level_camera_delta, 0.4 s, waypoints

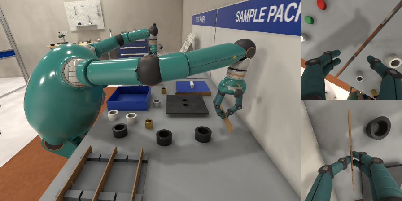R 265 328 532, -9 100 2, -98 -10 14, 0, tips 0 -8 144, 12 6 146, -12 6 146. L 4 286 1247, -5 100 4, 47 6 -88, 65, tips 0 46 146, 12 -36 147, -12 -36 147. Base. Camera 1247, -2 43 90, 100 5 0

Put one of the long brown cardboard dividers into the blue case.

R442458566497536497500t500522486i500482491m500482491 L565513539504491500464t500482500i500520500m500520500 B500500500
